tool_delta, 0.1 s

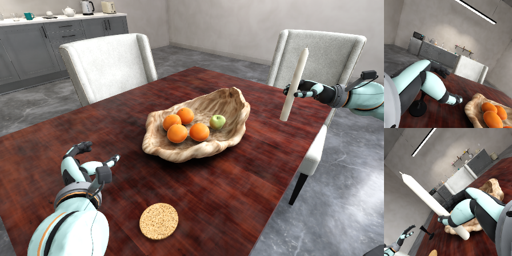R 274 224 504, -90 -1 -43, -43 -2 90, 15, tips 13 22 105, 18 50 105, 4 50 105. L -197 288 327, 26 26 93, 93 18 -31, 58, tips 13 -4 104, 17 -74 106, 4 -75 105. Camera 496, 0 56 83, 100 0 0

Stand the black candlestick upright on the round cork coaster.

R500500500500500500485t500510498i500495499m500496498 L474467474511511490500t500500500i500500500m499500500
